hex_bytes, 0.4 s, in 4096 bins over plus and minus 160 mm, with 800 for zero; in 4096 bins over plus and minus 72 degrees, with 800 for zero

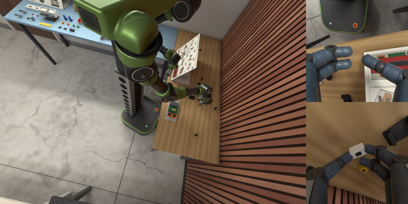R 565 1020 468, 14 96 24, -69 -8 72, 14, tips 0 -16 145, 12 20 147, -12 10 144. L 259 973 716, -11 99 -12, 52 16 84, 14, tips 0 16 129, 12 -15 131, -12 -15 130. Base. Camera 1069, 10 91 40, 99 -11 0

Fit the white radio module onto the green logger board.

8556496718747CFA02FFF800800800800800800800800800800800800800800800E32800800800800800800800800800800800800
